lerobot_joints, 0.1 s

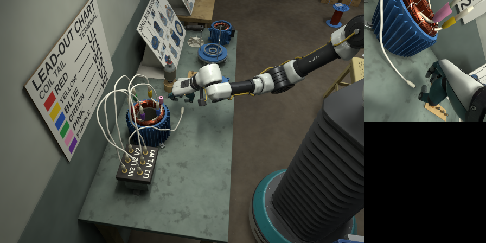R joints 21 29 87 -5 -79 27, 497 -514 59, -13 -24 -96, 81 -58 4, 12, tips 17 28 106, 17 66 108, 6 44 74, -10 41 66, -21 39 59. Torso joints 337. Base. Camera 888 214 911, -31 -56 -77, -88 48 0
{"j1.pos": 20.7, "j2.pos": 28.6, "j3.pos": 87.0, "j4.pos": -5.0, "j5.pos": -79.5, "j6.pos": 27.4, "grip.pos": 12, "thumb_x.pos": 16.9, "thumb_y.pos": 28.2, "thumb_z.pos": 105.9, "index_x.pos": 17.3, "index_y.pos": 66.2, "index_z.pos": 108.0, "middle_x.pos": 5.8, "middle_y.pos": 43.8, "middle_z.pos": 74.2, "ring_x.pos": -10.2, "ring_y.pos": 40.7, "ring_z.pos": 65.5, "little_x.pos": -21.2, "little_y.pos": 39.0, "little_z.pos": 59.5, "t1.pos": 336.9, "forward.pos": 0.0, "left.pos": 0.0, "turn_left.pos": 0.0}

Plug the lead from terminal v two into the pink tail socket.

{"j1.pos": 19.8, "j2.pos": 27.3, "j3.pos": 85.1, "j4.pos": -6.4, "j5.pos": -76.9, "j6.pos": 28.2, "grip.pos": 12, "thumb_x.pos": 16.8, "thumb_y.pos": 28.3, "thumb_z.pos": 105.8, "index_x.pos": 17.2, "index_y.pos": 66.0, "index_z.pos": 107.8, "middle_x.pos": 5.7, "middle_y.pos": 44.0, "middle_z.pos": 74.4, "ring_x.pos": -10.2, "ring_y.pos": 40.8, "ring_z.pos": 64.9, "little_x.pos": -20.9, "little_y.pos": 39.0, "little_z.pos": 59.5, "t1.pos": 336.9, "forward.pos": -0.1, "left.pos": -0.1, "turn_left.pos": 0.0}
